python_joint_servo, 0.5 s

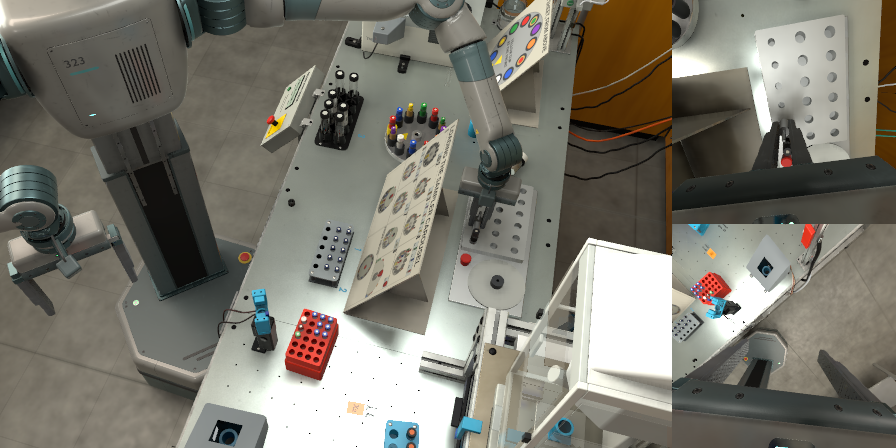R joints 109 41 -96 122 -74 88 -101, 493 -170 1304, 0 0 -100, 0 -100 0, 128. L joints 84 72 -122 76 -82 53 -41, 496 665 958, -1 0 -100, 67 74 -1, 17. Torso joints 940. Base. Camera 1128 -26 2254, -50 24 -83, 44 90 0
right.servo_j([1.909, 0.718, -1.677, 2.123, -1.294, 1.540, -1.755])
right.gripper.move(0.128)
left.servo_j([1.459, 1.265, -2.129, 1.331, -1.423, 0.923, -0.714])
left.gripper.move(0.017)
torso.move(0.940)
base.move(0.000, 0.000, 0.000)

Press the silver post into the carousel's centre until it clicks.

right.servo_j([1.910, 0.720, -1.677, 2.125, -1.294, 1.540, -1.754])
left.servo_j([1.578, 1.343, -2.092, 1.422, -1.479, 1.071, -0.686])
left.gripper.move(0.000)
